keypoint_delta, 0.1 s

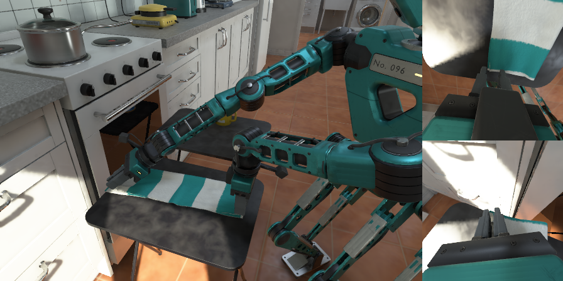R -297 552 627, -79 59 -18, -23 -1 97, 11. L 91 541 525, -1 100 0, 33 0 95, 28. Camera 1160, 1 53 85, 100 -1 0

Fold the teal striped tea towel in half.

R500500500502500490498500510 L500500500
